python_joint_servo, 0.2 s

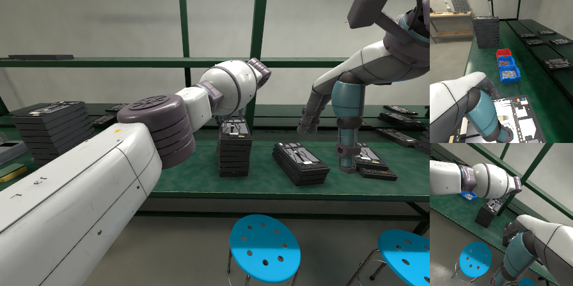R joints 118 52 -40 134 78 -115 67, 568 -197 355, 0 0 -100, 100 0 0, 119, tips 21 -13 152, 30 130 154, 6 130 155. L joints 130 -8 -80 30 51 -99 141, 1043 -51 221, 46 -17 -87, 11 -96 25, 53, tips 21 -7 153, 21 -108 154, 9 -54 93. Torso joints 279. Camera 269 2 506, 88 2 -47, 2 -100 0
right.servo_j([2.062, 0.911, -0.704, 2.338, 1.357, -2.013, 1.174])
right.gripper.move(0.119)
right.move_thumb(0.021, -0.013, 0.152)
right.move_index(0.030, 0.130, 0.154)
right.move_middle(0.006, 0.130, 0.155)
left.servo_j([2.273, -0.139, -1.394, 0.521, 0.890, -1.722, 2.463])
left.gripper.move(0.053)
left.move_thumb(0.021, -0.007, 0.153)
left.move_index(0.021, -0.108, 0.154)
left.move_middle(0.009, -0.054, 0.093)
torso.move(0.279)

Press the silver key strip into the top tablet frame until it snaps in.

left.servo_j([2.274, -0.142, -1.393, 0.516, 0.890, -1.721, 2.462])
left.move_thumb(0.021, -0.008, 0.153)
left.move_index(0.021, -0.107, 0.155)
left.move_middle(0.009, -0.055, 0.092)
